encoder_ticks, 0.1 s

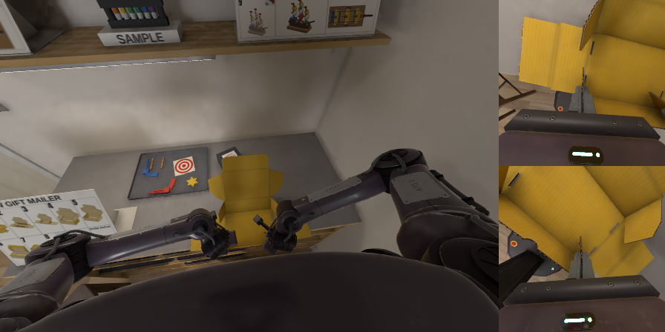R joints 62 38 -120 118 -48 -54 -68, 269 -125 862, 23 0 -97, 71 -69 17, 2. L joints 36 34 -88 111 -63 -63 -27, 285 68 865, 23 -1 -97, 8 -100 3, 2. Torso joints 886. Base. Head -9 54. Camera 126 -11 1587, 57 -9 -81, -15 -99 0
2751,2478,679,3388,1500,1438,1270,2,2459,2439,1047,3310,1334,1332,1743,2,886,0,0,2048,1950,2667

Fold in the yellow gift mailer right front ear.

2735,2512,693,3397,1528,1430,1319,0,2457,2440,1043,3314,1331,1326,1743,0,886,0,0,2048,1950,2667
